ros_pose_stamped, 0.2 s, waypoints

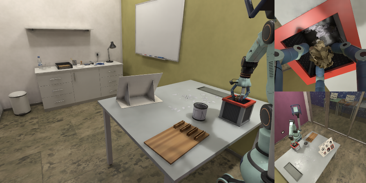R 242 -289 174, 0 0 -100, 54 -84 0, 46, tips 0 -31 146, 27 16 146, -26 15 146. Base. Camera -164 864 594, 77 -53 -36, -56 -83 1
pose: {position: {x: 0.2419, y: -0.2889, z: 0.1745}, orientation: {x: -0.960, y: -0.280, z: -0.001, w: 0.001}}
gripper: {position: 0.0458}
thumb: {thumb_x: 0.0000, thumb_y: -0.0312, thumb_z: 0.1463}
index: {index_x: 0.0273, index_y: 0.0157, index_z: 0.1460}
middle: {middle_x: -0.0263, middle_y: 0.0146, middle_z: 0.1461}
base: {forward: 0.0000, left: 0.0000, turn_left: 0.000}

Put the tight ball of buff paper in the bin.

pose: {position: {x: 0.2412, y: -0.2893, z: 0.1750}, orientation: {x: -0.960, y: -0.280, z: -0.001, w: 0.001}}
gripper: {position: 0.0629}
thumb: {thumb_x: 0.0000, thumb_y: -0.0412, thumb_z: 0.1463}
index: {index_x: 0.0365, index_y: 0.0210, index_z: 0.1462}
middle: {middle_x: -0.0367, middle_y: 0.0209, middle_z: 0.1463}
base: {forward: -0.0002, left: 0.0003, turn_left: 0.000}
